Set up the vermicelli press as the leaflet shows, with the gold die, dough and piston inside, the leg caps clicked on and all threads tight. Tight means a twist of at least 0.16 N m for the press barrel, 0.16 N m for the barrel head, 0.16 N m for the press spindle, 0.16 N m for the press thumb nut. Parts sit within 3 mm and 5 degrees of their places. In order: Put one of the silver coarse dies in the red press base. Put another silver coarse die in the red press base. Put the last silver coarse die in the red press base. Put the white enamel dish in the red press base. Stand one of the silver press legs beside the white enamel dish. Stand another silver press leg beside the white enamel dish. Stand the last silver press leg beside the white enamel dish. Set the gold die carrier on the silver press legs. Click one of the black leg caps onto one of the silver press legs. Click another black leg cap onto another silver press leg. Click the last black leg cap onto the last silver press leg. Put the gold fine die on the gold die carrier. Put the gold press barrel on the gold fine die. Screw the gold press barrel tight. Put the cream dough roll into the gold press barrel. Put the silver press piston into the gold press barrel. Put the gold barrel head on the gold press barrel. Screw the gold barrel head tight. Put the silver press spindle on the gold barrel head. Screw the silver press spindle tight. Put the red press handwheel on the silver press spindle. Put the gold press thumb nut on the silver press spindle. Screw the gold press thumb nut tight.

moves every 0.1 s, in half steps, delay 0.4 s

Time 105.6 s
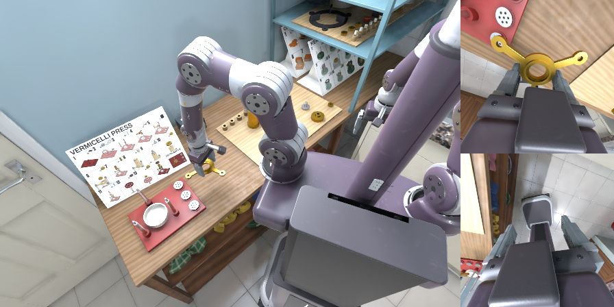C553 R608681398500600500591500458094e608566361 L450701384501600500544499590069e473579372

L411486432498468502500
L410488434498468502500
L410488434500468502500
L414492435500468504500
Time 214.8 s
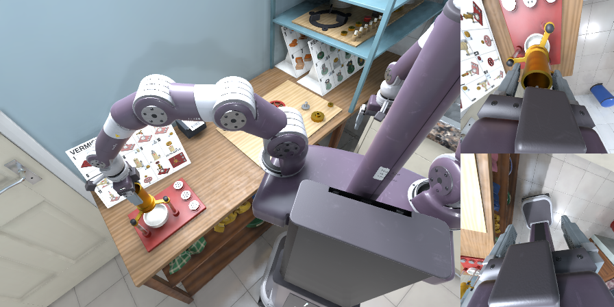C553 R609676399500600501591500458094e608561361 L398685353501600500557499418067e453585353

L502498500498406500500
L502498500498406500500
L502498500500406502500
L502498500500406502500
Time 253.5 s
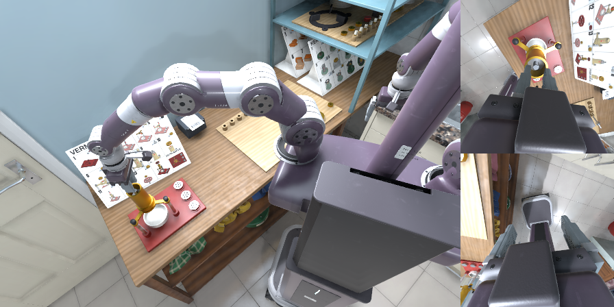C553 R620676407501600501591500458094e620561371 L400670355488599499495500600027e468581359

L590520560501518492503
L590522560499520494500
L592524558499520494504
L592524558501518492500
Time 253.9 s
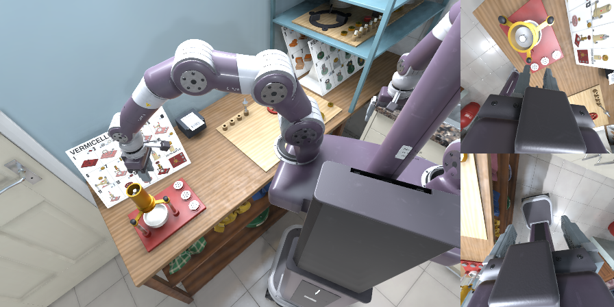C553 R620676408501600500591500458094e619561371 L419672367492600501508500600033e477572364

L590524558501518492503
L590524558501518494500
L590524558501518494503
L590524558501516494500
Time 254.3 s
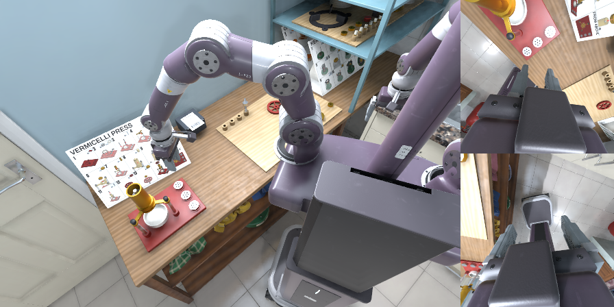C553 R620676408501600500591500458094e619561371 L439677380496600501522500598040e485567370

L588524558500512496503
L588524558500510498500
L590526558500510498503
L590524558502510498500
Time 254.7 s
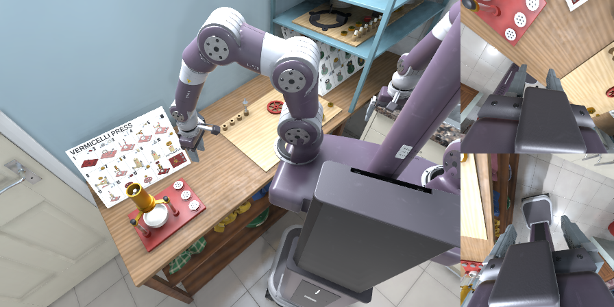C553 R620676408501600500591500458094e619561371 L456682391499600500533500594043e492566378

L590524560502510498503
L590524558502508498500
L588524558502508498503
L588524558502508498500
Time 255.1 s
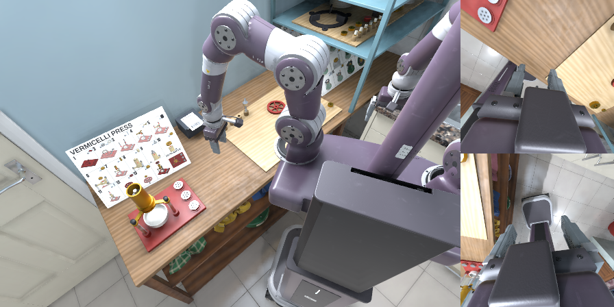C553 R620676408501600500591500458094e619561371 L477688405499600499541501591052e499567387

L590524558502508498503
L590524558502510498500
L590524558504510498503
L590524558502508498500
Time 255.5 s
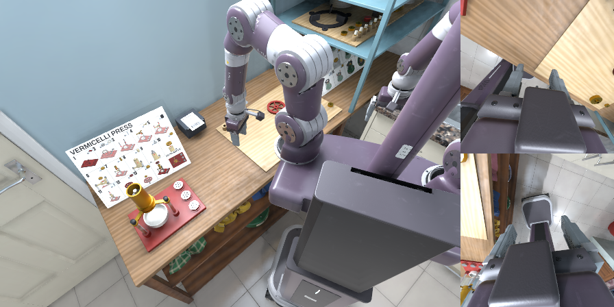C553 R620676408501600500591500458094e619561371 L494693416499600499545501589055e507570398

L590524558502508496504
L593524556502510496500
L593524556502510498503
L590524558502508498500
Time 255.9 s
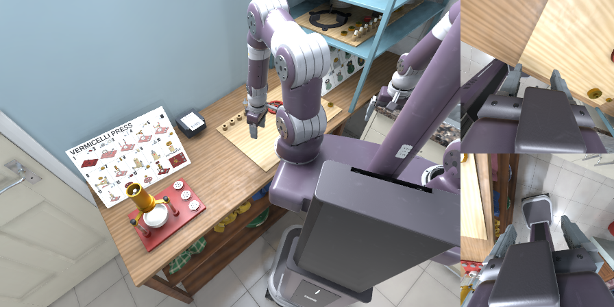C553 R620676408501600500591500458094e619561371 L513699429498600499551502586061e519575409

L590522558502508496503
L591522556502508496500
L589524556502508498503
L588524558502508498500
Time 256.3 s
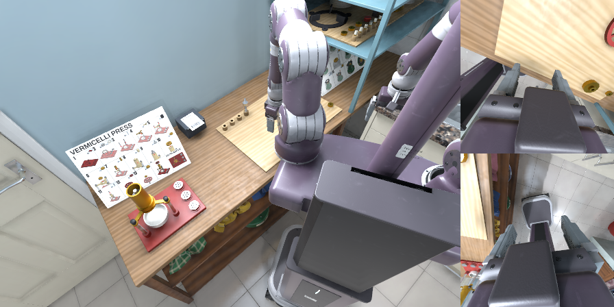C553 R621676408500600500591500458094e619561370 L534705443499600499558501582071e533581418

L590524558502510498503
L590524558502510498500
L590524558502508498503
L588524558500508498500
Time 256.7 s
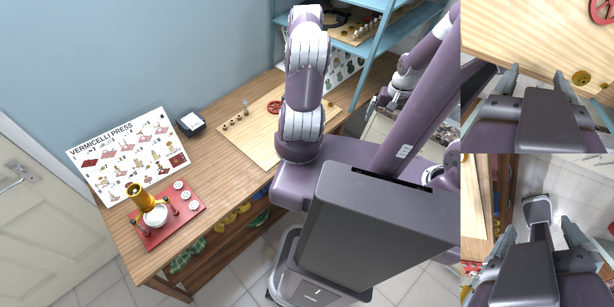C553 R621676408500600501591500458094e619561370 L551710454499600500562501579074e546590424

L587524555502508498500
L585530553502508498500
L575534548502508498500
L553532534502506496500
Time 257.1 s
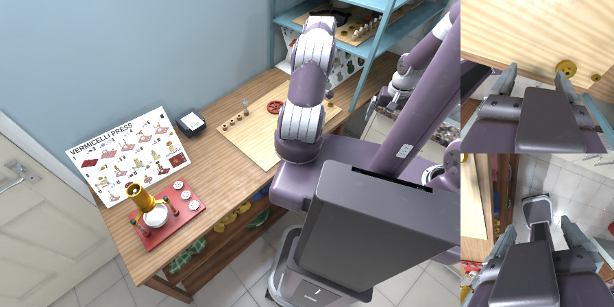C553 R621676408500600501591500458094e619560370 L573716468499600499567502574080e557601428

L530528517502504496505
L513516507
L504504502502500498497
hold
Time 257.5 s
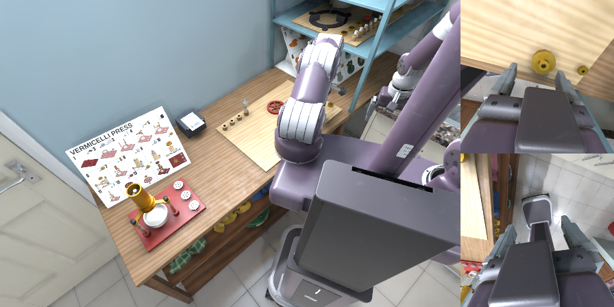C553 R621676408500600500591500458094e619560370 L587723477499600499571501570080e565617431

L498500498
L498500498500500500507
L500498498
hold
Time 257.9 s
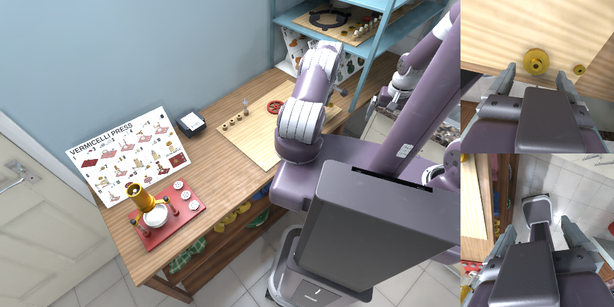C553 R621676408500600500591500458094e619560370 L588725478500600500571500570085e566620431

hold
hold
hold
hold
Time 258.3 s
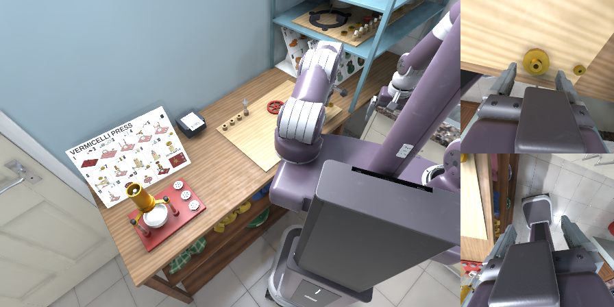C553 R621676408500600500591500458094e619560370 L588725478500600500571500570082e566620431

L496498496
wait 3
L500514498
L498530498502500500500
L496542498
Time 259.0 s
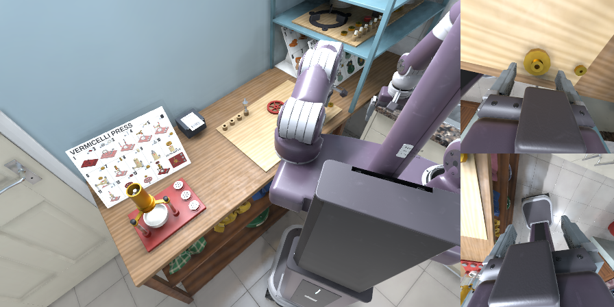C553 R621676408500600500591500458094e619560370 L587725477500600500571500570082e565620431

L498544500
L498538498
L500526496
L500512498
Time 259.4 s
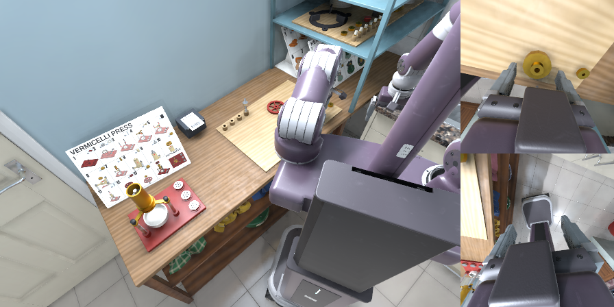C553 R621676408500600500591500458094e619560370 L587731477500600500571500570082e565625431

hold
hold
L500498498500500500471
hold
